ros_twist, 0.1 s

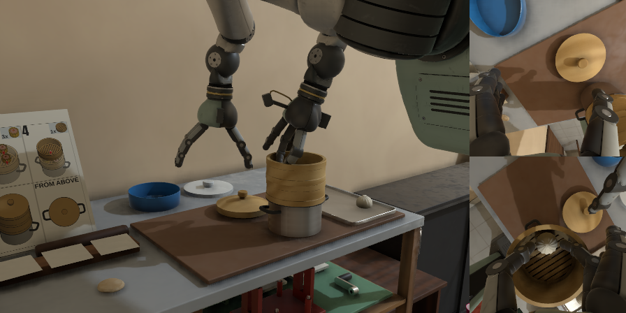R 485 17 166, 21 28 -94, 87 -49 5, 40, tips 0 -30 145, 23 93 137, 0 27 146, -23 94 137. L 635 99 148, 4 8 -100, -48 -87 -9, 126, tips 0 83 140, 23 -81 143, 0 -81 143, -23 -81 143. Base. Camera -270 704 432, 78 -58 -24, -59 -81 1

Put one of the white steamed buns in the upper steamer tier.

right_twist: {linear: {x: -0.007, y: -0.069, z: 0.181}, angular: {x: 0.01, y: -0.01, z: -0.70}}
right_gripper: {position: 0.041}
right_thumb: {thumb_x: 0.000, thumb_y: 0.019, thumb_z: 0.000}
right_index: {index_x: 0.000, index_y: 0.000, index_z: 0.000}
right_middle: {middle_x: 0.000, middle_y: -0.010, middle_z: 0.000}
right_ring: {ring_x: 0.000, ring_y: 0.000, ring_z: 0.000}
left_twist: {linear: {x: 0.000, y: 0.000, z: 0.000}, angular: {x: 0.00, y: 0.00, z: 0.00}}
left_gripper: {position: 0.126}
left_thumb: {thumb_x: 0.000, thumb_y: 0.000, thumb_z: 0.000}
left_index: {index_x: 0.000, index_y: 0.000, index_z: 0.000}
left_middle: {middle_x: 0.000, middle_y: 0.000, middle_z: 0.000}
left_ring: {ring_x: 0.000, ring_y: 0.000, ring_z: 0.000}
cmd_vel: {linear: {x: 0.000, y: 0.000}, angular: {z: 0.00}}
